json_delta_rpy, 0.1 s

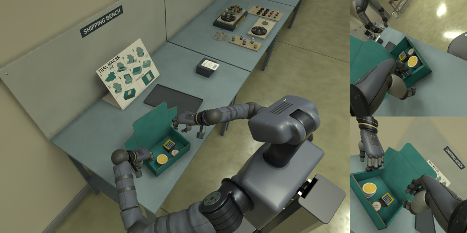R 493 -5 205, 25 6 -97, 87 41 26, 21, tips 16 32 122, 21 65 124, 4 70 124, -12 70 122, -28 72 109. L 514 222 99, 9 0 -100, 0 100 0, 40, tips 14 -19 124, 21 -74 126, 4 -74 125, -13 -75 121, -27 -77 109. Base. Camera -2 478 1152, 47 -43 -77, -68 -74 -1

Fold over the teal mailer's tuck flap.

{"right": {"position": {"x": 12.5, "y": 12.9, "z": 12.2}, "rotation": {"roll": 0.8, "pitch": -1.3, "yaw": -3.5}, "grip": 0.21}, "left": {"position": {"x": -0.3, "y": 0.2, "z": -4.8}}}
